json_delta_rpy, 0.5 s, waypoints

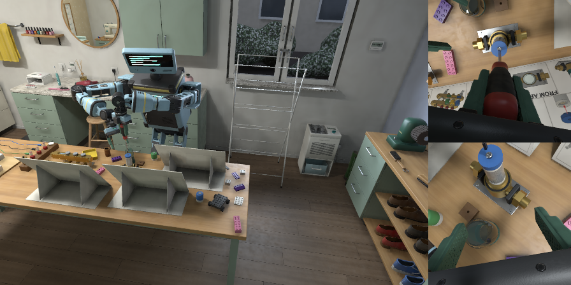R 478 -101 166, 32 47 -82, 82 -57 -1, 90. L 546 -8 305, 0 0 -100, 33 94 0, 29. Base. Camera 1727 797 1057, -84 -18 -52, -23 97 3

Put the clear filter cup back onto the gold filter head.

{"right": {"position": {"x": 0.0, "y": 0.0, "z": -0.7}, "rotation": {"roll": 0.0, "pitch": 0.1, "yaw": 0.0}}, "left": {"position": {"x": -2.9, "y": 3.7, "z": 9.1}, "rotation": {"roll": 0.0, "pitch": 0.0, "yaw": 2.0}, "grip": 0.00}}
